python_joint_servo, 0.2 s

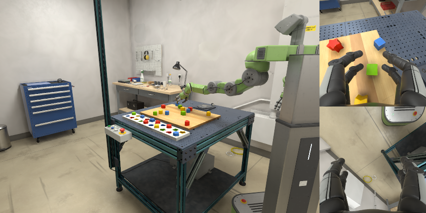R joints 24 -21 97 39 115 153 1, 451 -364 89, 0 0 -100, 0 100 0, 126, tips 18 -74 147, 18 74 147, -18 74 147, -18 -74 147. L joints 23 58 16 15 18 -49 96, 830 497 99, 70 23 -67, 32 -95 0, 45, tips 18 30 146, 18 -31 146, -18 -31 147, -18 31 146. Torso joints 643. Base. Camera -969 904 523, 96 -11 -25, -11 -99 -1
right.servo_j([0.426, -0.363, 1.688, 0.680, 2.016, 2.674, 0.018])
right.gripper.move(0.126)
right.move_thumb(0.018, -0.074, 0.147)
right.move_index(0.018, 0.074, 0.147)
right.move_middle(-0.018, 0.074, 0.147)
right.move_ring(-0.018, -0.074, 0.147)
left.servo_j([0.399, 1.011, 0.282, 0.270, 0.309, -0.848, 1.677])
left.gripper.move(0.045)
left.move_thumb(0.018, 0.030, 0.146)
left.move_index(0.018, -0.031, 0.146)
left.move_middle(-0.018, -0.031, 0.147)
left.move_ring(-0.018, 0.031, 0.146)
torso.move(0.643)
base.move(0.000, 0.000, 0.000)

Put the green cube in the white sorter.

right.servo_j([0.426, -0.361, 1.687, 0.679, 2.015, 2.674, 0.018])
left.servo_j([0.402, 1.008, 0.283, 0.271, 0.313, -0.847, 1.673])
left.gripper.move(0.046)
left.move_middle(-0.018, -0.032, 0.147)
